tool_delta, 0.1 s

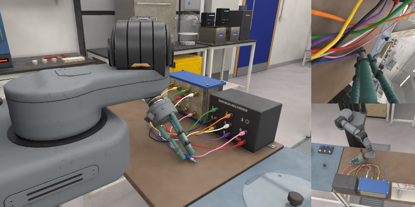R 109 445 655, 50 64 -58, 86 -38 33, 28. Base. Camera 473, 0 37 93, 100 0 0

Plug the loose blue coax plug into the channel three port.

R505497503500501501472 B500500500
